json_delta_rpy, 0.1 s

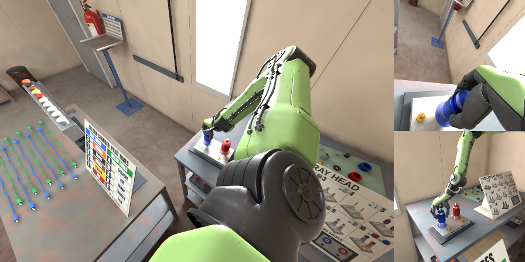R 368 -506 938, 1 3 -100, 84 -54 -1, 39, tips 14 19 124, 24 73 125, 6 74 125, -10 43 56. Base. Head -52 50. Camera 97 -61 1588, 40 -51 -77, -79 -61 0

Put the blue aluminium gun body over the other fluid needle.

{"arm": {"grip": 0.48, "thumb": {"thumb_x": -0.1, "thumb_y": -1.2, "thumb_z": 0.0}, "index": {"index_x": -0.2, "index_y": 1.2, "index_z": 0.0}, "middle": {"middle_x": 0.0, "middle_y": 1.3, "middle_z": 0.0}}}
